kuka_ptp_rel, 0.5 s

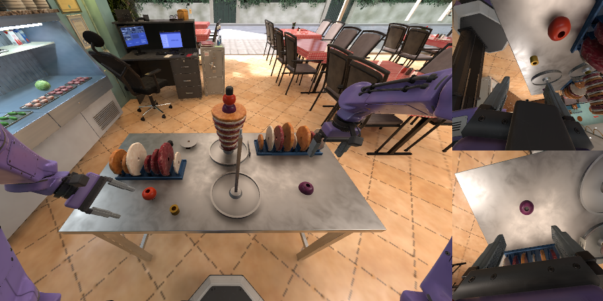R joints 153 10 -11 90 16 -73 8, 527 -368 216, 0 0 -100, 0 100 0, 94. L joints 154 0 -42 123 76 -89 23, 358 331 163, 6 -63 -77, 93 -25 27, 73. Torso joints 680. Base. Head 0 45. Camera 132 0 619, 71 0 -70, 0 -100 0

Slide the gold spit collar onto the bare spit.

R: PTP_REL {A1 -0.01, A2 0.01, A3 -0.01, A4 0.07, A5 -0.04, A6 0.10, A7 -0.04}
L: PTP_REL {A1 -3.67, A2 6.61, A3 4.66, A4 5.07, A5 9.16, A6 7.88, A7 2.81}
L: GRIP(69.0)
